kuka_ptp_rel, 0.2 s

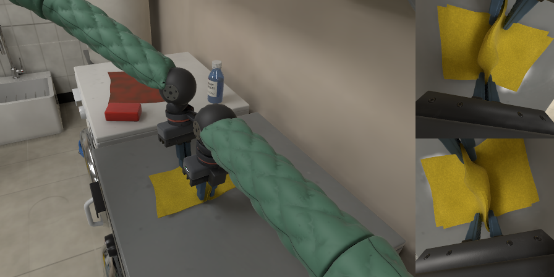R joints 83 4 -92 94 83 -80 -3, 650 288 21, -1 14 -99, 100 6 0, 17. L joints -49 117 30 119 101 -56 -42, 641 403 30, 2 -14 -99, -99 -11 0, 4. Torso joints 622. Camera 409 -194 560, 36 73 -58, 90 -43 3

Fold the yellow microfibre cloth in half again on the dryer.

R: PTP_REL {A1 -0.08, A2 0.13, A3 -0.03, A4 0.35, A5 -0.42, A6 0.33, A7 0.25}
R: GRIP(0.0)
L: GRIP(0.0)
